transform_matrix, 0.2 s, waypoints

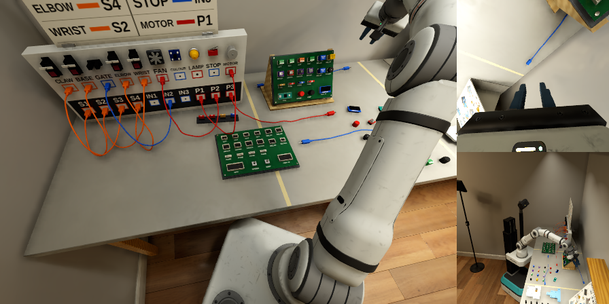R 838 -40 174, 59 1 -80, 17 98 14, 28. Base. Head 21 56. Camera -10 175 498, 52 20 -83, 36 -93 0
matrix: -0.786 0.169 0.594 0.838 0.221 0.975 0.015 -0.040 -0.577 0.143 -0.804 0.174; gripper: 0.028
base: 0.000 0.000 0.000
head: 0.365 0.976

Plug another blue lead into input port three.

matrix: -0.727 0.298 0.619 0.886 0.330 0.942 -0.067 -0.053 -0.603 0.156 -0.783 0.144
base: 0.001 0.000 0.000
head: 0.364 0.976
